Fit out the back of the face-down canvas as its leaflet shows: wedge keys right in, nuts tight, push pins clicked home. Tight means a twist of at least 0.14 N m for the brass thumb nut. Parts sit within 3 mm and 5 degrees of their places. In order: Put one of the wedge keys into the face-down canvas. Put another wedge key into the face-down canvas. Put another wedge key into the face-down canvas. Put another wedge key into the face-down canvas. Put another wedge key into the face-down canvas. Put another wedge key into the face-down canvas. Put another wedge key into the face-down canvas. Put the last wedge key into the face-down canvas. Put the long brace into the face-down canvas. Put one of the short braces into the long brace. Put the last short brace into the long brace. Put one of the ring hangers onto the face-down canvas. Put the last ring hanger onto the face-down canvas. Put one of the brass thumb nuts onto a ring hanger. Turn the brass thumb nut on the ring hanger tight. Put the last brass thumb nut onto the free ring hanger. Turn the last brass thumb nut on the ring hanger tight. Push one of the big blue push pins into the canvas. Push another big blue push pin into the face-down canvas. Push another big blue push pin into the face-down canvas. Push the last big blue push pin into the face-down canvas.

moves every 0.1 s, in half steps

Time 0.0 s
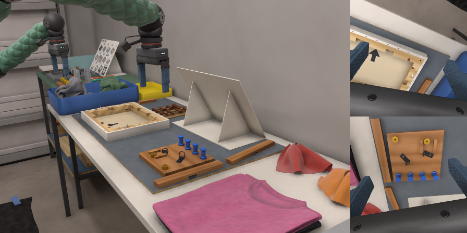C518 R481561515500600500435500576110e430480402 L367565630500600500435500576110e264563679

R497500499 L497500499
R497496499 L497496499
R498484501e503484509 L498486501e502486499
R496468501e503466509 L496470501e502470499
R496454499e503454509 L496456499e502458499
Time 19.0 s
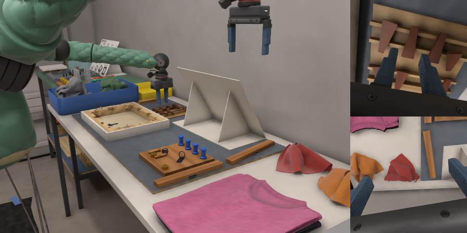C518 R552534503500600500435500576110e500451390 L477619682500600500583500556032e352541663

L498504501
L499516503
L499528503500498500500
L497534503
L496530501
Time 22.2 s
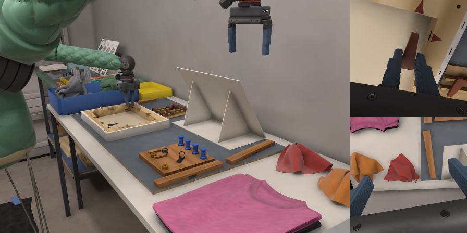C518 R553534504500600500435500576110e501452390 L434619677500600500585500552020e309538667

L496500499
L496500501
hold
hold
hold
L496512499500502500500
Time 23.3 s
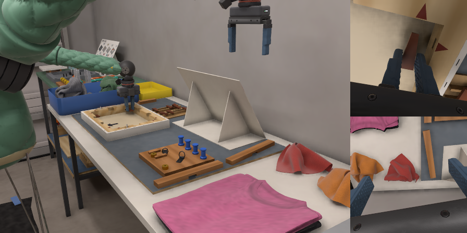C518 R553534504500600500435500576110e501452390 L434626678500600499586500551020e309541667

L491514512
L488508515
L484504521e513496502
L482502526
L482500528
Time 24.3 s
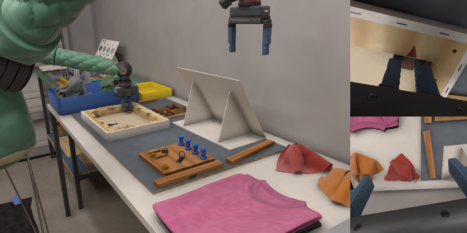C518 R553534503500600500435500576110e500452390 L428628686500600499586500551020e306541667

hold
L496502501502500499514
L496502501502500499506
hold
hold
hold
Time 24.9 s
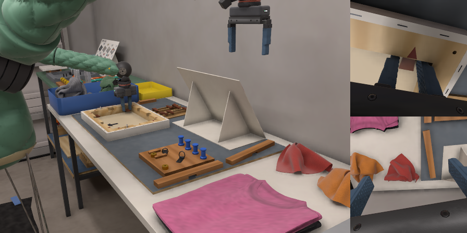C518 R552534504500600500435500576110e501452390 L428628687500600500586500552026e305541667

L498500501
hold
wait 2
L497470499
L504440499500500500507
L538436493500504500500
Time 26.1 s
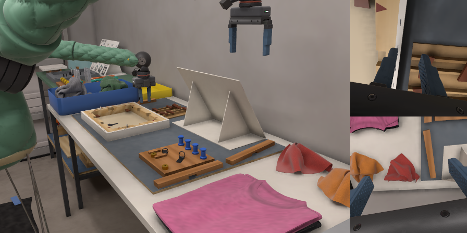C518 R553534504500600500435500576110e501452390 L457616682500600499590501543033e328538667

L576516486
L548518491501502497500
L522514496501502497500
hold
hold
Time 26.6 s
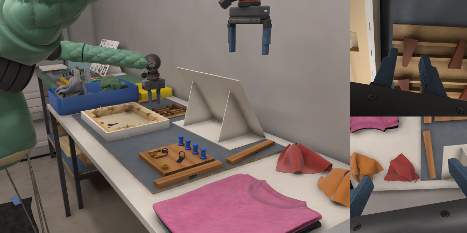C518 R552534504500600500435500576110e500452390 L466619680500600500591500541033e341540665

hold
L497502499
hold
hold
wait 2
L498514501500498500500
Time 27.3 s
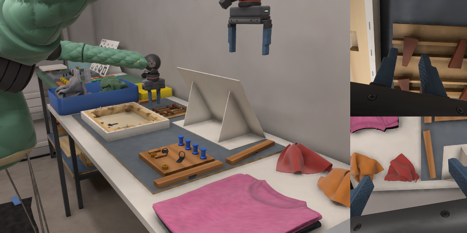C518 R553534503500600500435500576110e500452390 L467619680500600500591500541033e341541665

L496528501
L496536501500498500500
L497530503
L498522501
L496512499
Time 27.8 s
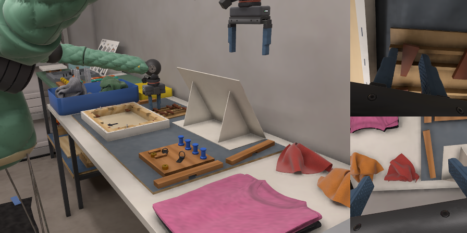C518 R553534504500600500435500576110e500452390 L467626680500600500590500543033e342544665

hold
L496502501
L498500501500498500468
hold
L498500501500500500500
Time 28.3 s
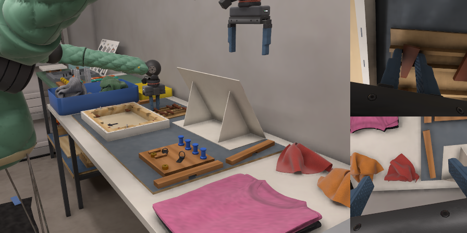C518 R553534504500600500435500576110e500452390 L466626680500600500590500543020e342544665

hold
hold
hold
L497494499
L494484494
L479470471
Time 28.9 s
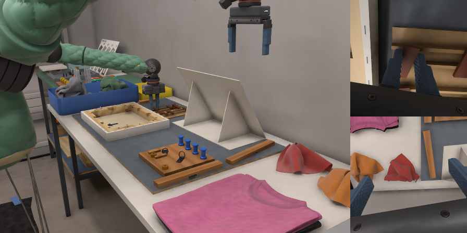C518 R553534504500600500435500576110e500452390 L466624679500600500590500543019e341543665

L463462445500498500500
L448462419500496500500e470482506
L438470403498496501500e466484506
L432482395498496501500
L432496395498496501500
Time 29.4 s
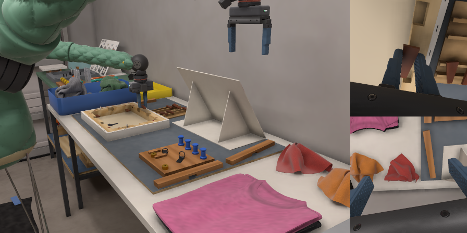C518 R552534503500600500435500576110e500452390 L451616656500600501589499546019e327538667

L432502393498496501500
L431504391498494501500e475506501
L430502389e483504500
L432502393498496501500e491504499
L435506396498496501500
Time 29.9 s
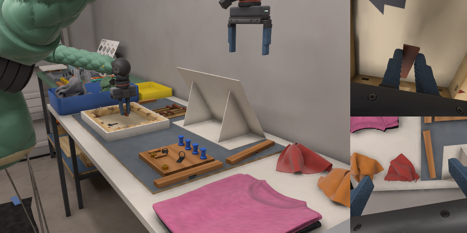C518 R553534503500600500435500576110e500452390 L436616630501600500587499549019e315539667

L439510401498496501500
L448514419498496501500
L463514445
L479512471
hold
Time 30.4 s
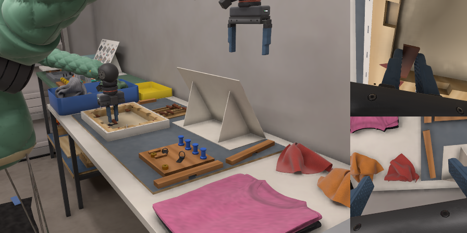C518 R553534504500600500435500576110e500452390 L425619611500600500586500552019e311542667

hold
hold
L496512501
L494524502
L496534501e525514498
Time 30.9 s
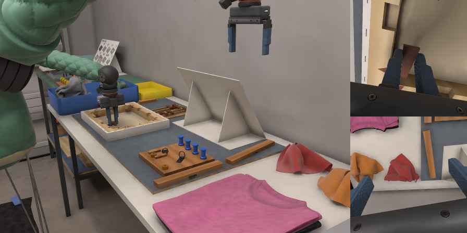C518 R553534504500600500435500576110e500452390 L424622612500600500586500552019e311543667

L499536498e527512499
L501530496
L502522493
L504512488
L507508483
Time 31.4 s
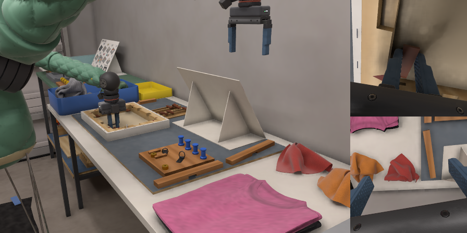C518 R553534503500600500435500576110e501452390 L426628610500600500586500552019e314546666

L510504480
L513502476
L512500474
L512500474
L510502480
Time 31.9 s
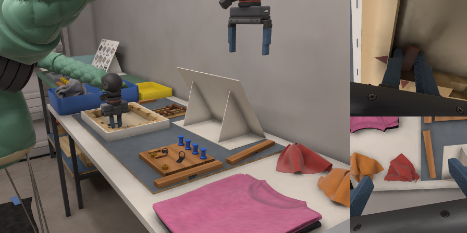C518 R553534504500600500435500576110e501452390 L430628603500600500586500552019e320548666

L506502487
L502502493
hold
hold
L497500499500500500515
L497500499500500500506
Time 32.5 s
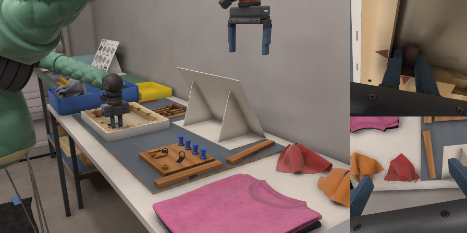C518 R552534504500600500435500576110e501452390 L430628602500600500585500552025e322549666

hold
hold
hold
hold
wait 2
L498472501e522486501
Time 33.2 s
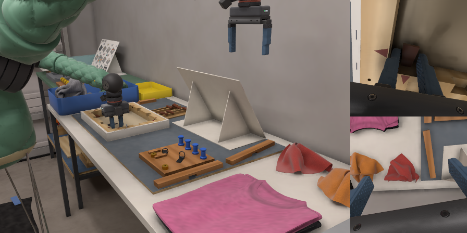C518 R553534504500600500435500576110e501452390 L430628602500600500586500552025e322548666

L503444508500498500507e518474504
L523444534500496500500e523470505
L547462566500494500500
L564480583500492500500
L567492586500490500500
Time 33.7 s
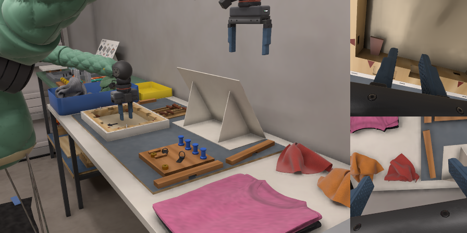C518 R553534504500600500435500576110e500452390 L441617616500600500583500556032e325542667

L569498592500488500500e550498497
L567500591500488500500e554498496
L566500589502490499500e559502494
L569502592501490497500e563504492
L569502592501490497500e569504490
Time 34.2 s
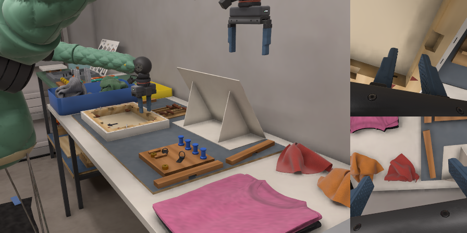C518 R553534504500600500435500576110e500452390 L460616640500600499577501564032e335541666

L567502591502490499500e576504488
L568504588502490499500e577506485
L561508580502490499500
L547512566502492499500
L531514544
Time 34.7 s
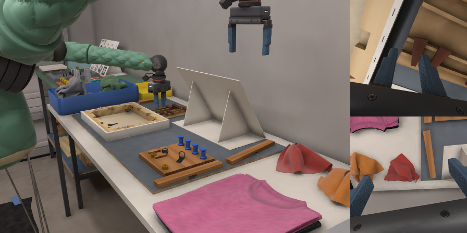C518 R553534504500600500435500576110e500452390 L476618660499600499571501570032e348542664

L514510522501498497500
L503504508
hold
hold
L498514501
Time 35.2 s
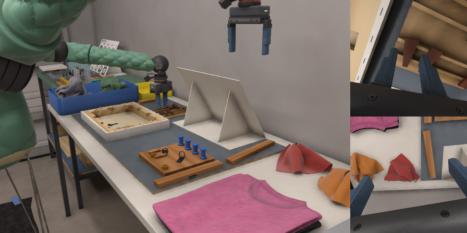C518 R552534503500600500435500576110e500452390 L477619662500600500571500570032e350543663

L499528503
L498534501500498500500
L497530499
L496522499
L496512501
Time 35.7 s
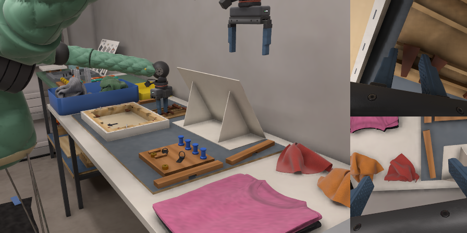C518 R553534504500600500435500576110e500452390 L477626662500600500570500571032e351546662

hold
hold
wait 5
L498500501500500500468
hold
hold
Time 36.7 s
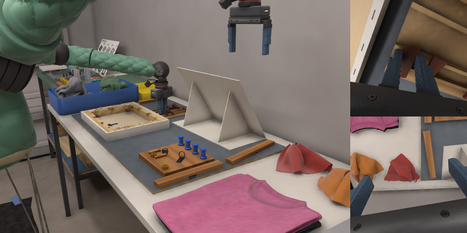C518 R553534504500600500435500576110e500452390 L477626663500600500570500571020e351546662

hold
L496500499
hold
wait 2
L498494501
L497482497500502500500
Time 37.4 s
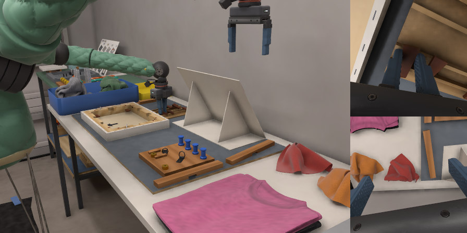C518 R553534504500600500435500576110e500452390 L477626662500600500570500571020e351546662

L486466479500506500500
L473454459500512500500
L457460435500516500500
L447474417500520500500e487488505
L444492410498522501500e484496504
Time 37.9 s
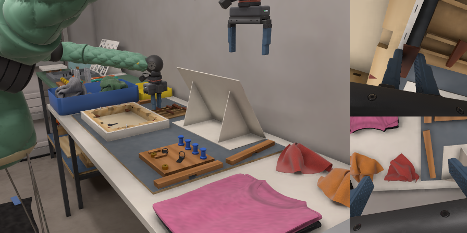C518 R552534503500600500435500576110e500452390 L469616649500600501578499562020e343541665

L447502413498522501500e492504501
L455514429498516501500e497512499
L470516451498510501500
L483512476
hold
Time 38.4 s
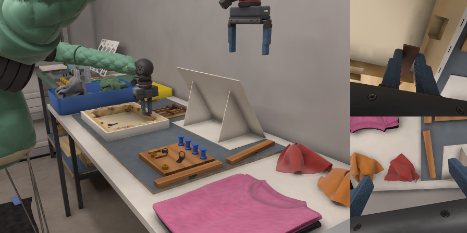C518 R553534503500600500435500576110e500452390 L461618634500600500585500552020e338542666

hold
hold
L497512499
L497524497500498500500
L497536497
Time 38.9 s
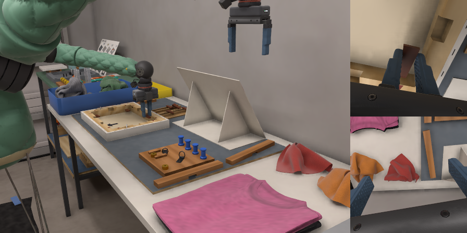C518 R553534504500600500435500576110e500452390 L460621633500600500585501553020e338543665

L499538498
L501532496
L504522492
L504512488
L507506485
